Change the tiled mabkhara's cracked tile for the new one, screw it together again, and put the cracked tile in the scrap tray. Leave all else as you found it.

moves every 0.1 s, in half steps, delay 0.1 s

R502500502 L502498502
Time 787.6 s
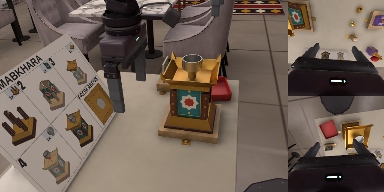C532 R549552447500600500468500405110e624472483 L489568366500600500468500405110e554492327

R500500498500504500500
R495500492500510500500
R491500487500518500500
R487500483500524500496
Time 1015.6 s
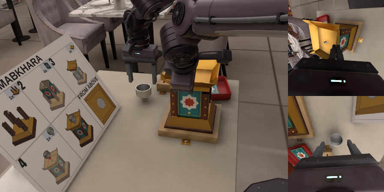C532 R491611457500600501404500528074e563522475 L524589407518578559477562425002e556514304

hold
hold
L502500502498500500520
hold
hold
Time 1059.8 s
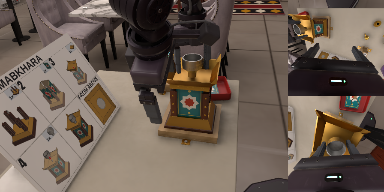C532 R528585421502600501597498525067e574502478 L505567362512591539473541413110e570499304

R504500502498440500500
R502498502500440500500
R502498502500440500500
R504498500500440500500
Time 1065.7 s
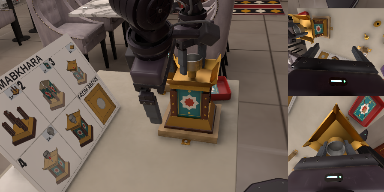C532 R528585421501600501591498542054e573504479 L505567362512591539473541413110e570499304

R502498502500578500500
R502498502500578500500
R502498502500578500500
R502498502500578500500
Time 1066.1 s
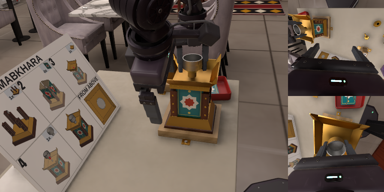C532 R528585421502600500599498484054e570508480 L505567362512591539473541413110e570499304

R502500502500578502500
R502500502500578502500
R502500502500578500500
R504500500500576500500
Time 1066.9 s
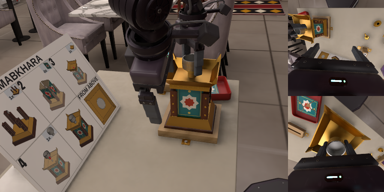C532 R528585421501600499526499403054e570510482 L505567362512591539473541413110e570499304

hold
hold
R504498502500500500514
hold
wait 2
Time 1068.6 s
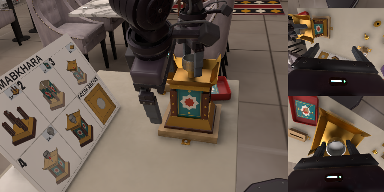C532 R528585421501600499523499403068e570510482 L505567362512591539473541413110e570499304

R502500502500462500500
R502498500500444500500
R504498500500440500500
R504498502500440500500
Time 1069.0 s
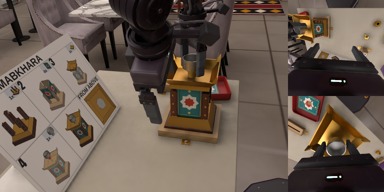C532 R528585421501600499547499412068e570509481 L505567362512591539473541413110e570499304

R502498502500440500500
R502498502500440500500
R504500502500440500500
R504500502500440500500
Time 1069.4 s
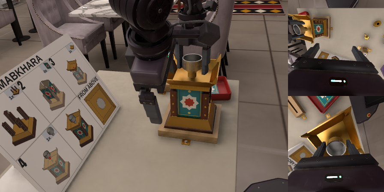C532 R528585421502600500581499442068e571507480 L505567362512591539473541413110e570499304

R504498502498440500500
R504498502498440500500
R502498502500440500500
R502498502500440500500
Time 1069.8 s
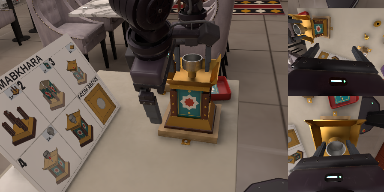C532 R528585421502600500599498485068e572505480 L505567362512591539473541413110e570499304

R502498502500440500500
R502500502500440500500
R502500502500440500500
R502498502500440500500
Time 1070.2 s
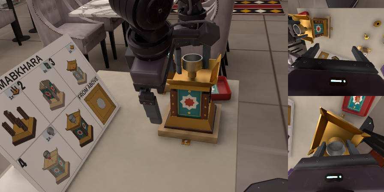C532 R528585421502600501595498531068e573502478 L505567362512591539473541413110e570499304

R502498502500440500500
R504498502500440500500
R504498500500440500500
R502498500498440500500
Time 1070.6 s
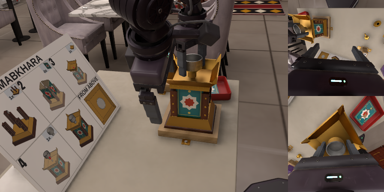C532 R528585421502600502571498570068e575500477 L505567362512591539473541413110e570499304

R502500502498440500500
R504500504500440500500
R504498502500440500500
R502498500500440500500
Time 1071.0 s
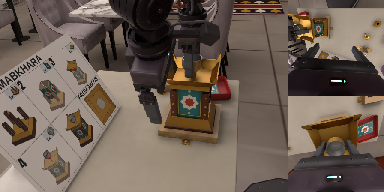C532 R528585421501600502532498595068e577497475 L505567362512591539473541413110e570499304

R502498500500440502500
R502498500498440500500
R502498502500454500500
R502500502500478500500
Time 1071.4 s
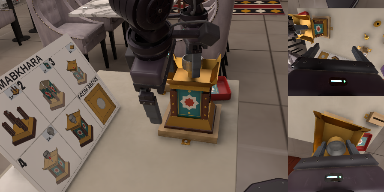C532 R528585421500600502486498599068e579494474 L505567362512591539473541413110e570499304

hold
R502498502
hold
hold
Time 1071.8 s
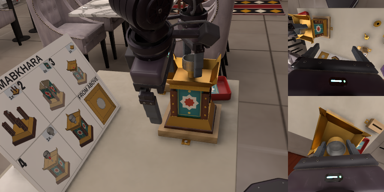C532 R528585421500600502477498597068e580494474 L505567362512591539473541413110e570499304

hold
hold
R502500500500500500493
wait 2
R504498502
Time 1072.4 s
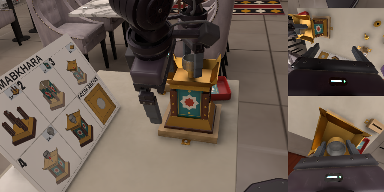C532 R528585421500600502477498597061e579494473 L505567362512591539473541413110e570499304

R504498502500500502493
R502498502
R502498502500500500493
hold
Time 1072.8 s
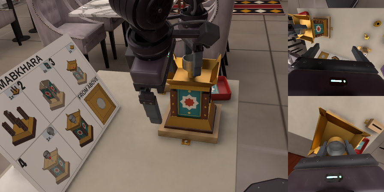C532 R528585421499600502477498597054e580493474 L505567362512591539473541413110e570499304

R502498502500500500493
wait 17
R502498500500518500500
R504498500500550500500
R504498500500572502500
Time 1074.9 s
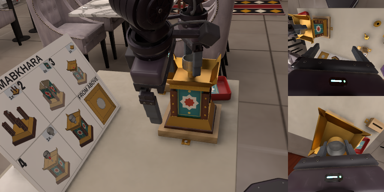C532 R528585421500600502487498599054e578495474 L505567362512591539473541413110e570499304

R504498500500578502500
R504498500500576500500
R504498500500576500500
R502498502500578500500
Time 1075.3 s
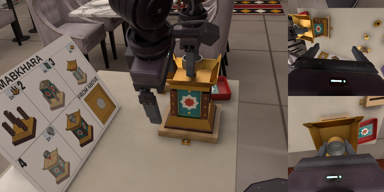C532 R528585421501600502538498593054e576498476 L505567362512591539473541413110e570499304

R502498502500578500500
R502498500500578500500
R502498500500578500500
R504498502500578500500
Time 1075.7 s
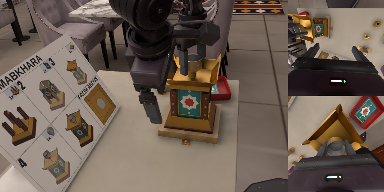C532 R528585421501600501587498549054e572504479 L505567362512591539473541413110e570499304

R504498502500578500500
R504498502500578500500
R504498502500578500500
R504498502500578500500
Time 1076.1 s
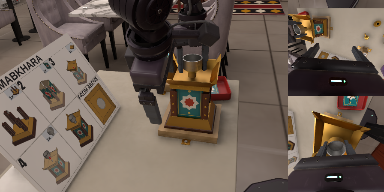C532 R528585421502600501600498499054e571507480 L505567362512591539473541413110e570499304

R504498502500578500500
R502498502500578500500
R502498502500578502500
R502498502500578502500
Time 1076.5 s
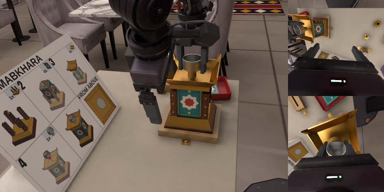C532 R528585421501600500577499436054e570510481 L505567362512591539473541413110e570499304

R502498502500578500500
R502498502500578500500
R502498502500560500500
R502498502500528500500
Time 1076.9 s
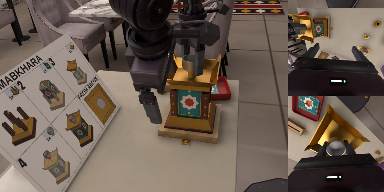C532 R528585421501600499535499406053e570510482 L505567362512591539473541413110e570499304

hold
hold
R502498502500500500515
hold
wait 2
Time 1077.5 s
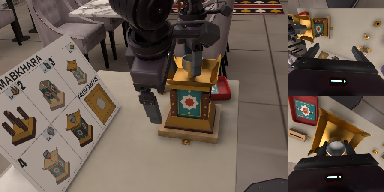C532 R528585421501600499523499403053e570510482 L505567362512591539473541413110e570499304

hold
hold
hold
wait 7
R504500502500486500500
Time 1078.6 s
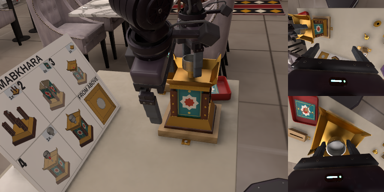C532 R528585421501600499523499403068e570510482 L505567362512591539473541413110e570499304

R504500502500462500500
R504498500500444500500
R504498500500440500500
R504498502500440500500
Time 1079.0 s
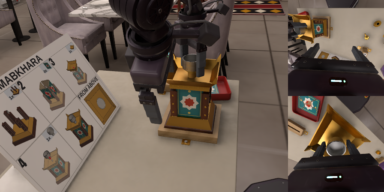C532 R528585421501600499547499412068e570509481 L505567362512591539473541413110e570499304

R502498502500440500500
R502500502500440500500
R504500502500440500500
R504498502500440500500
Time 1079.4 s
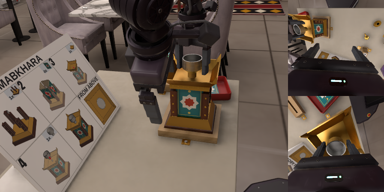C532 R528585421502600500585499447068e571506480 L505567362512591539473541413110e570499304

R502498502498440500500
R502498502500440500500
R502498504500440500500
R502498502500440500500
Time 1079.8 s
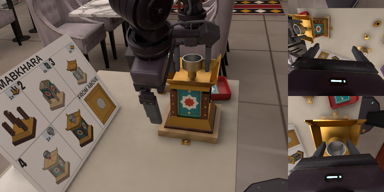C532 R528585421502600501599498484068e572505479 L505567362512591539473541413110e570499304

R504500502500440500500
R504500502500440500500
R502498500500440500500
R502498500500440500500
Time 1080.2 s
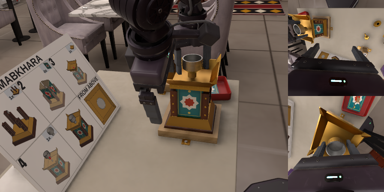C532 R528585421502600501595498530068e573502478 L505567362512591539473541413110e570499304

R502498502498440500500
R502498502498438500500
R502498502500440500500
R504500500500440500500
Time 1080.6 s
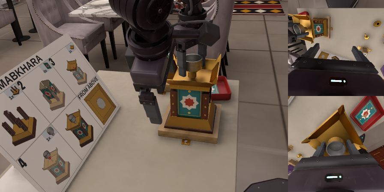C532 R528585421501600501567498574068e576499476 L505567362512591539473541413110e570499304

R504500500500440500500
R502498502500440500500
R502498502500440500500
R502498502500440500500
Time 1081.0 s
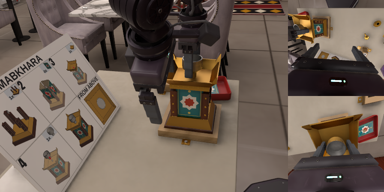C532 R528585421501600502527498596068e577496475 L505567362512591539473541413110e570499304

R502498502500440500500
R502500502498440500500
R502500502498454500500
R502498502500478500500
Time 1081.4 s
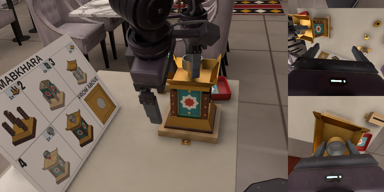C532 R528585421500600502482498598068e579494474 L505567362512591539473541413110e570499304

hold
hold
R504498500
hold
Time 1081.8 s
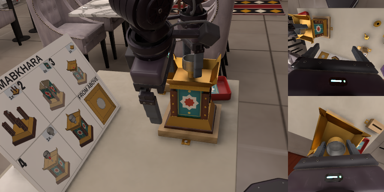C532 R528585421500600502476498597068e579494473 L505567362512591539473541413110e570499304

hold
hold
R502500502500500502493
hold
hold
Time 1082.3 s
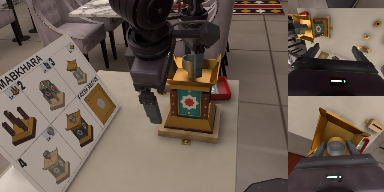C532 R528585421499600502477498597068e579494474 L505567362512591539473541413110e570499304

hold
hold
R502498502500500500493
hold
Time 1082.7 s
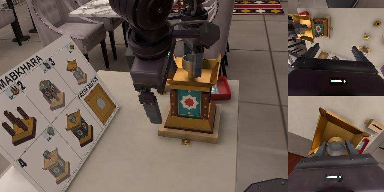C532 R528585421499600502477498597055e580494474 L505567362512591539473541413110e570499304

R504498502500500500493
hold
R504498502500500500493
hold
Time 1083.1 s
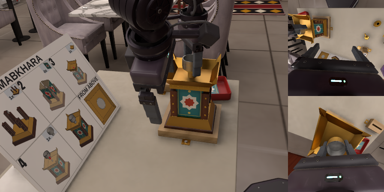C532 R528585421500600502477498597054e580494474 L505567362512591539473541413110e570499304

hold
hold
hold
hold
hold
R502498500
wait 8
R502498502
hold
hold
hold
R502498502500518500500
R502498502500550500500
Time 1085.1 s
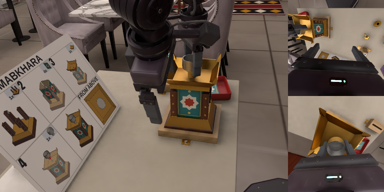C532 R528585421500600502478498598054e579494474 L505567362512591539473541413110e570499304

R502498502500572500500
R504498502500578502500
R504498502500578502500
R504498502500578500500
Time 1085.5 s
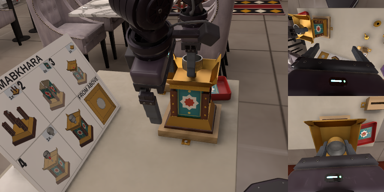C532 R528585421500600502531498595054e577497476 L505567362512591539473541413110e570499304

R504498502500578500500
R504498502500578500500
R504498502500578500500
R504498502500578500500
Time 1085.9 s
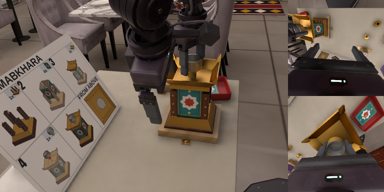C532 R528585421501600502579498561054e574502478 L505567362512591539473541413110e570499304

R504498502500578500500
R504498502500578500500
R504498502500578500500
R502498500500578500500
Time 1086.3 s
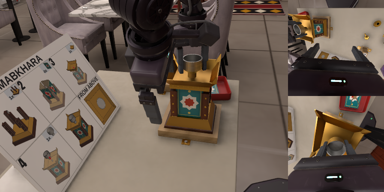C532 R528585421502600501600498498054e571507480 L505567362512591539473541413110e570499304

R502498500500576500500
R502498500500578502500
R502498502500578502500
R502500502498578500500
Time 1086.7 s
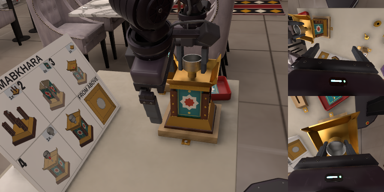C532 R528585421502600500582499442054e570510481 L505567362512591539473541413110e570499304

R502500502498578500500
R504500500500578500500
R504500500500578500500
R504500500500560500500
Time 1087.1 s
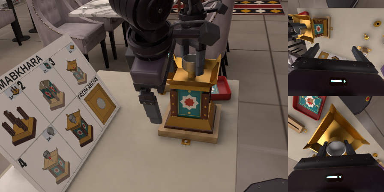C532 R528585421501600499542499409053e570510481 L505567362512591539473541413110e570499304

R504498500500528500500
hold
hold
R504498502500500502514
hold
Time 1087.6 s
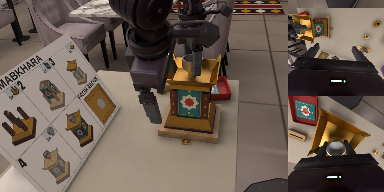C532 R528585421501600499523499403053e570510482 L505567362512591539473541413110e570499304

hold
hold
hold
R502500502
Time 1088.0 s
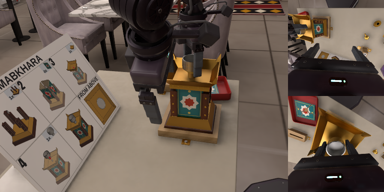C532 R528585421500600499523499403067e570510482 L505567362512591539473541413110e570499304

hold
hold
hold
hold
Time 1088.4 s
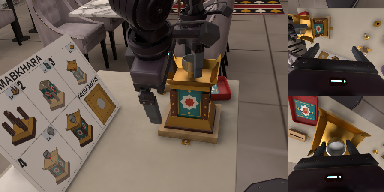C532 R528585421500600499523499403067e570510482 L505567362512591539473541413110e570499304

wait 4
R502498500500500500493
hold
hold
hold
R502498502500500500493
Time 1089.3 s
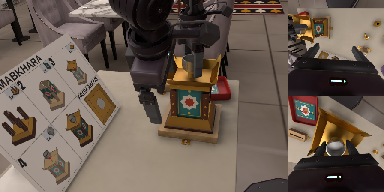C532 R528585421500600499523499403060e570510482 L505567362512591539473541413110e570499304

hold
R504498500498500500493
hold
R504498500500500500493
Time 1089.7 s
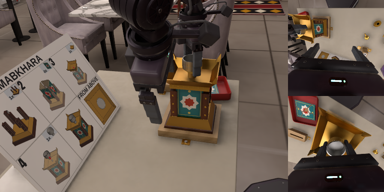C532 R528585421501600499523499403053e570510482 L505567362512591539473541413110e570499304

hold
R504498502
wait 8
R502498502
hold
hold
hold
R502498502500500500515
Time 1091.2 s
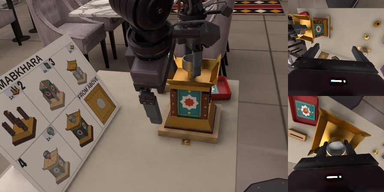C532 R528585421501600500523499403053e570510482 L505567362512591539473541413110e570499304

hold
hold
hold
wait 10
R504500502500486500500
